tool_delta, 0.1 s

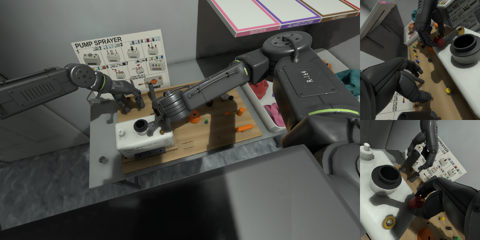R -74 499 293, 0 100 0, -54 0 84, 22, tips 10 21 104, 21 55 105, 5 56 105, -8 36 47, -19 35 43. L -203 491 353, 0 100 0, -90 0 -43, 49, tips 12 -8 104, 20 -69 105, 5 -70 105, -8 -34 55, -18 -33 50. Base. Head -15 61. Camera 682, 0 88 48, 100 0 0

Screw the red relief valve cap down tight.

R499500500500500508485t512518495i497491497m500491497r500499500l500500500 L500499500500500500501t500500500i500500500m500500500r500500500l501500499 B500500500
